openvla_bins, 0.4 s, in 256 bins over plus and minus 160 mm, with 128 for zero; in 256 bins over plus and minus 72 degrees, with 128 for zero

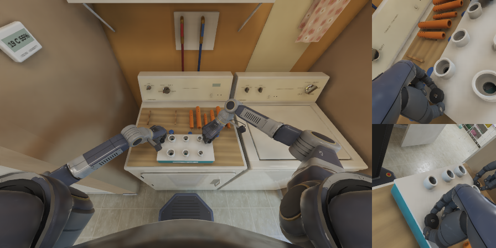R 133 96 708, 0 57 82, -86 42 -29, 14, tips 15 26 124, 15 66 125, 7 44 71, -10 40 63, -21 39 57. L -138 95 711, -1 57 82, -56 68 -48, 13, tips 16 -27 124, 15 -66 125, 7 -44 72, -10 -40 63, -21 -39 57. Base. Head 0 55. Camera 1627, 0 -57 -82

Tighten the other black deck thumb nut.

128 128 128 127 163 178 1 128 123 129 127 133 129 128 128 124 127 129 125 128 129 125 127 128 129 128 160 174 0 128 127 128 128 128 128 128 128 124 128 128 124 128 128 126 128 128 128 128 128
